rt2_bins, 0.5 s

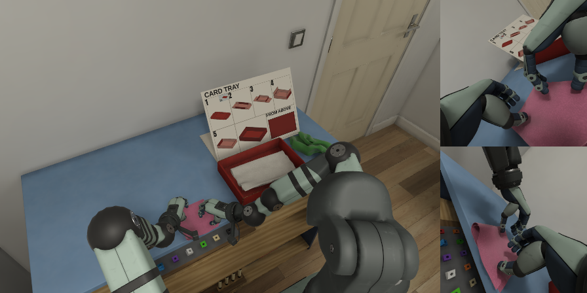R 498 -14 36, 30 26 -92, 80 46 39, 30, tips 13 15 105, 17 57 105, 3 57 106, -11 58 102. L 555 41 39, 26 -30 -92, -82 44 -38, 24, tips 12 -20 105, 18 -57 105, 3 -57 105, -10 -58 102. Base. Camera 8 190 911, 63 -33 -71, -46 -89 0

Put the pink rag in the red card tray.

0 109 112 125 124 110 122 143 128 126 128 128 131 128 128 130 128 128 131 128 86 142 129 137 111 138 152 128 130 128 128 126 128 128 126 128 128 125 128 128 128 128
